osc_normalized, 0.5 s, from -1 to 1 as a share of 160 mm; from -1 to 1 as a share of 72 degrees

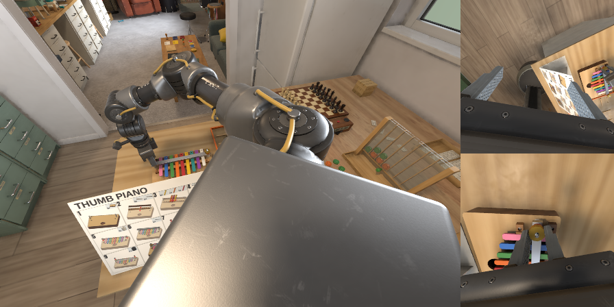R 575 -342 871, 0 0 -100, 82 -58 0, 24. L 624 109 1280, 0 0 -100, 0 -100 0, 110. Head -66 52. Camera 80 -68 1497, 25 -56 -79, -91 -41 0

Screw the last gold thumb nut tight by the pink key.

[-0.004, 0.003, 0.000, 0.000, 0.001, -0.278, 1.00, 0.000, 0.000, 0.000, 0.000, 0.000, 0.000, -1.00, 0.000, 0.000]
